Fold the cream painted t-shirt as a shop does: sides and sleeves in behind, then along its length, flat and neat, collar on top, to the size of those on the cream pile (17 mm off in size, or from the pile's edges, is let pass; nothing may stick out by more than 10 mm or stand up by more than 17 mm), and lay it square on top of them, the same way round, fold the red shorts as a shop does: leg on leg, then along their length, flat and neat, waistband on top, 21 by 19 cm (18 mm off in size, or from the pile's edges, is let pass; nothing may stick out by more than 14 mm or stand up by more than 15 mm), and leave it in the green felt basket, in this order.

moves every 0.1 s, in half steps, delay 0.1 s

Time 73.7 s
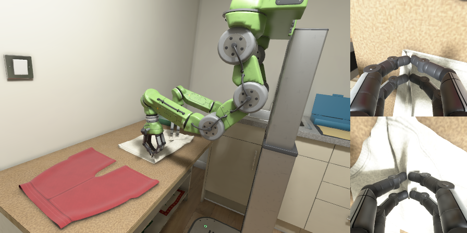C516 R509607521500600500494500400000t518492644i518507643m482508644r482493644e582555503 L484605450519598489411522540000t519509645i518495642m482493643r482509644e537553420

R486514508 L486518508491498484500
R494510506 L494514506494498489500t500471481m500538472
R496506502 L497508504495500496500i500536473
R500504500500498500500
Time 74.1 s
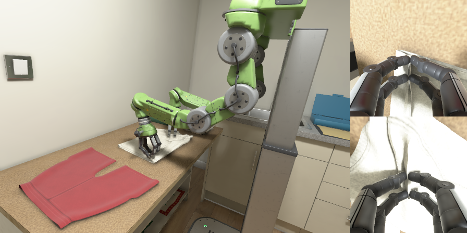C516 R506610522500600500495500400000t518492644i518507643m482508644r482493644e580555503 L481609451530594484413534537000t518509645i518495643m482493643r482508644e530551424

Lr500460469
hold
Lt500470480i500536473
hold
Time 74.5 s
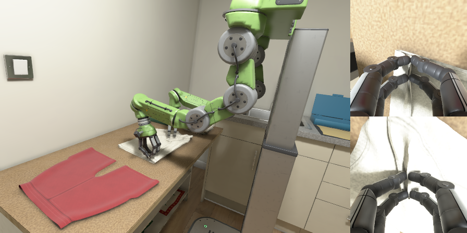C516 R506610522500600500496500400000t519492644i518507643m482508644r482493644e580555504 L481609452530594483414534537000t518509645i518495642m482493643r482508644e530551424

hold
R504498500 L502498499
L504498498
hold
R502498499
hold
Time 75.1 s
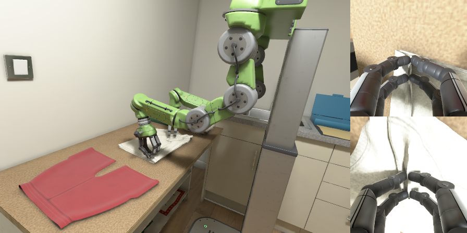C516 R506610522500600500496500400000t519492644i518507643m482508644r482493644e580555503 L482609451530594483414534537000t518509645i518495642m482493643r482508644e530551424

hold
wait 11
R504502495 L498502501502500499500
R510502493m500461471r500539471 L495504503t500470480i500535474r500460470
Rt500521488i500471482m500470481r500530481 L495502503t500478487i500527483m500529482r500469480
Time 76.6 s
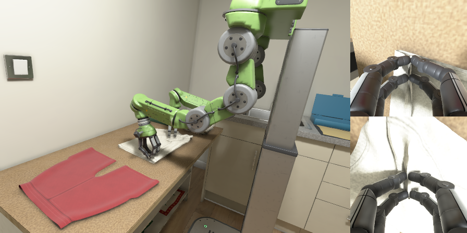C516 R507611522500600500496500400000t519492644i518507643m482508644r482493644e581556503 L481610452530594484414534537000t518509645i518496642m482493643r482509644e529551424

R504500498t500506497i500491496m500490495r500510495 L496500502t500493496i500507497m500509496r500489494e493494504
R502500499t500491502i500510503m500509502r500491502 L496498502t500508501i500488504m500490503r500508502e493490504
Rt500492502i500510503m500508502r500491502e500498500 L495498503t500506502r500507502e493490504
Rt500486502i500518503m500515502r500484502e500504500 L495498503t500512501i500481504m500483503r500514502e493492504
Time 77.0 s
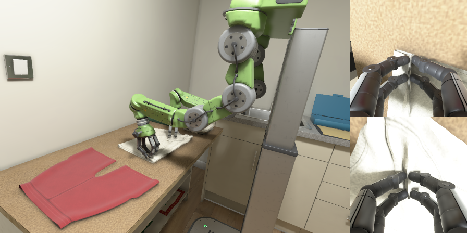C516 R507611521500600500496500400010t518486646i518512645m482512645r482488645e581555503 L480610452530594483414534537009t518514646i518489645m482488645r482513646e528550425

Ri500512502m500512502e498506501 L495496503t500510501e493492504
Rm500508501r500493501e498506501 L496494502t500506500i500492501m500493501e495492503
Rt500499500i500502500m500502500r500498500e498506501 Li500498500m500498500r500503500e495492503
L500498500
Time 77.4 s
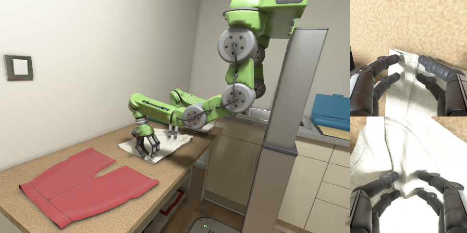C516 R507611522500600500496500400030t518477647i518523647m482523647r482477647e581556503 L479609453530594484414534537030t518523647i518477647m482477647r482523647e527548425

hold
hold
R502496499 L502496499
R502492499500498500500 L502492499501498502500
R500484500500492500500 L500486500
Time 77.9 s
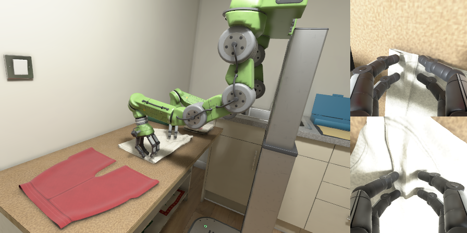C516 R507610521500600500496500400030t518477647i518523647m482523646r482477646e581556503 L478609453530594484414534537030t518523647i518477647m482477647r482523647e527548425

R500476500500488500500 L498480501502500504500
R499468503500484500500 L496472502503500505500
R497462504500480500500 L496468502504500507500
R495464503500476500500 L493468504504500507500
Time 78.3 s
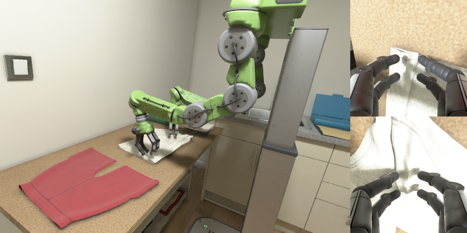C516 R506605522500600500505500400030t518477647i518523647m482523646r482477646e580554503 L477604453527595486412531537030t518523647i518477647m482477647r482523647e528546425

R493470504500472500500 L490474507504500507500
R489480508500470500500 L485482510504500507500
R483490511500468500500 L483492511504500507500
R478496514500466500500 L478496514504500507500
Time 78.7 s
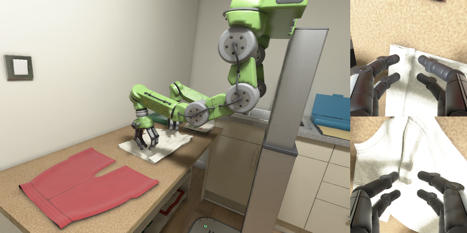C516 R504600523500600500525500403030t518477647i518523647m482523646r482477646e577552504 L475600455522597488411525538030t518523647i518477647m482477647r482523647e528545425

R471496518500466500500 L474496519505500509500
R465496523501466502500 L469496523505500509500
R460496526501464502500 L466496525505500509500
R456496528501464502500 L462496530504500507500
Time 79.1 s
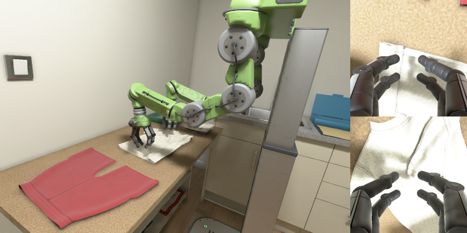C516 R498600527500600500548500412030t518477647i518523647m482523646r482477646e570549507 L469599459517598491410519539030t518523647i518477647m482477647r482523647e524547427

R453496530500464500500e451472519 L460498531504500507500
R451496531501464502500 L458498532505500509500
R449496532501462502500 L458496532505500509500
R449496532501462502500 L458496532505500509500
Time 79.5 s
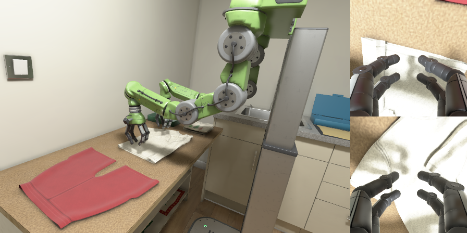C516 R489599533501600500567499426030t518477647i518523647m482523646r482477646e562545510 L461599465513599493409515539030t518523647i518477647m482477647r482523647e519546431

R449496532501464502500 L458496532504500507500
R453498530501464502500 L462498530504500507500
R455498531501464502500 L463498529504500507500
R460498526501464502500 L467498527504500507500
